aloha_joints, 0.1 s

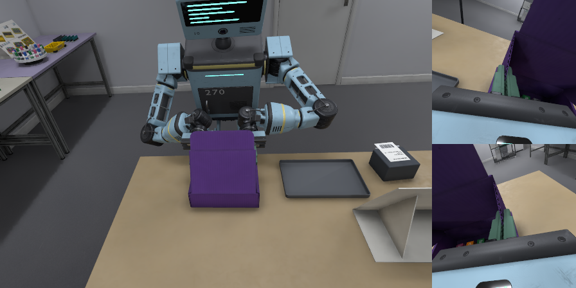R joints 64 20 -51 122 -20 -87 59, 579 -110 146, 96 -7 -28, -9 -99 -5, 2. L joints 95 31 -84 121 -4 -94 90, 581 105 148, 96 7 -28, 9 -99 5, 2. Torso joints 395. Base. Camera 1321 47 782, -80 -8 -60, -5 100 -6
[1.656, 0.533, -1.474, 2.109, -0.074, -1.643, 1.564, 0.02, 1.121, 0.354, -0.898, 2.122, -0.353, -1.514, 1.022, 0.02, 0.395, 0.000, 0.000, 0.000]

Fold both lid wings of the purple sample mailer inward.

[1.608, 0.544, -1.576, 2.112, -0.317, -1.639, 1.638, 0.00, 1.038, 0.405, -0.967, 2.121, -0.563, -1.384, 1.141, 0.00, 0.395, 0.000, 0.000, 0.000]
